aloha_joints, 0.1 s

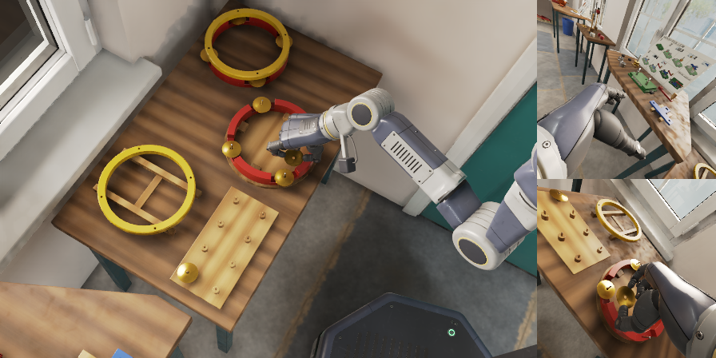R joints 42 4 -9 90 27 -65 -46, 442 -346 63, 2 1 -100, 99 13 2, 22, tips 17 21 106, 17 72 108, 6 45 64, -10 42 58, -22 41 52. L joints 8 -38 -3 142 -14 -37 81, 385 233 313, 78 -38 -50, -46 -89 -5, 96, tips 15 12 123, 21 -106 124, 4 -106 125, -13 -107 122, -28 -104 102. Torso joints 510. Base. Camera 425 204 1122, 5 -42 -91, -96 -26 7
[0.145, -0.668, -0.047, 2.485, -0.242, -0.642, 1.414, 1.00, 0.015, 0.012, 0.123, 0.021, -0.106, 0.124, 0.004, -0.106, 0.125, -0.013, -0.107, 0.122, -0.028, -0.104, 0.102, 0.737, 0.064, -0.153, 1.569, 0.474, -1.140, -0.802, 0.23, 0.017, 0.021, 0.106, 0.017, 0.072, 0.108, 0.006, 0.045, 0.064, -0.010, 0.042, 0.058, -0.022, 0.041, 0.052, 0.510, 0.000, 0.000, 0.000]

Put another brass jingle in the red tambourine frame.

[0.145, -0.668, -0.048, 2.485, -0.243, -0.642, 1.415, 1.00, 0.015, 0.012, 0.123, 0.021, -0.106, 0.124, 0.004, -0.106, 0.125, -0.013, -0.107, 0.122, -0.028, -0.104, 0.102, 0.818, 0.139, -0.079, 1.491, 0.538, -1.215, -0.960, 0.07, 0.016, 0.024, 0.105, 0.018, 0.067, 0.106, 0.006, 0.045, 0.064, -0.010, 0.041, 0.058, -0.021, 0.041, 0.052, 0.510, 0.000, 0.000, 0.000]
